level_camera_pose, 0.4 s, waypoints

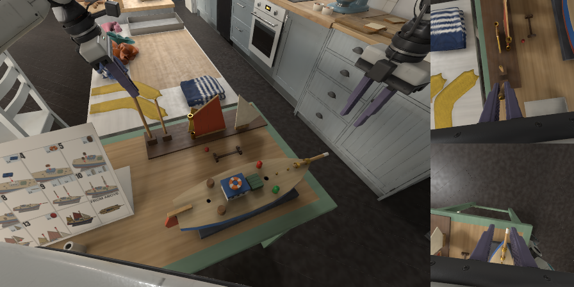R 382 334 370, -1 100 1, 37 1 -93, 36. L -252 322 473, 25 96 10, 37 0 -93, 11. Base. Head 9 51. Camera 572, 0 77 63, 100 0 0
R595583342499600501537501407036 L437581368525596510537500407011 B500500500 E500500

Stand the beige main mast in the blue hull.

L437572368525596510537500407008
